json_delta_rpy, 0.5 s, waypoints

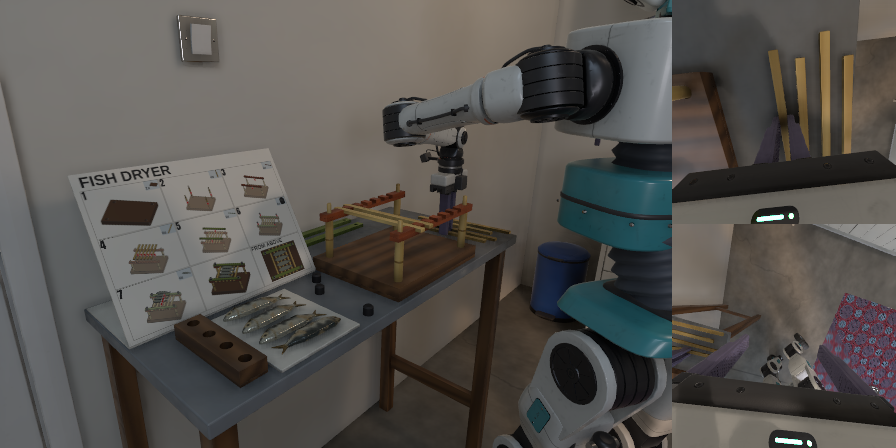R 340 -272 263, 0 0 -100, -77 -64 0, 128. L 522 118 12, 0 0 -100, 55 -83 0, 14. Base. Camera -530 732 412, 92 -25 -31, -27 -96 0

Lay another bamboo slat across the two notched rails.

{"left": {"position": {"x": 0.3, "y": 0.9, "z": 41.5}, "grip": 0.00}}
